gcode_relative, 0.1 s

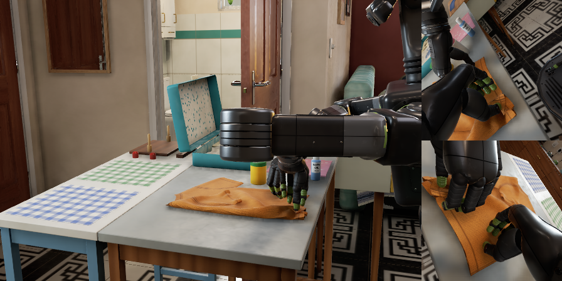R 380 -105 15, 1 1 -100, 78 62 2, 20, tips 16 29 123, 21 64 125, 4 64 125, -13 59 122, -27 61 109. L 323 2 30, 0 6 -100, -2 100 6, 28, tips 15 -26 124, 21 -68 126, 4 -68 126, -13 -69 122, -28 -71 110. Base. Camera 97 1165 460, 37 -91 -22, -93 -37 -2

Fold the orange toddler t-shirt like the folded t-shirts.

T1 G91 G1 X0.0 Y0.0 Z0.0 A0.0 B0.0 C0.0 S22.0
T2 G91 G1 X0.9 Y1.4 Z2.8 A-0.1 B0.0 C0.7 S34.1
T2 M100 (thumb) 0.0 2.1 0.0
T2 M100 (index) 0.0 -1.6 0.0
T2 M100 (middle) 0.0 -1.1 0.0
T2 M100 (ring) 0.0 -1.5 0.0
T2 M100 (little) -0.1 -1.5 0.0
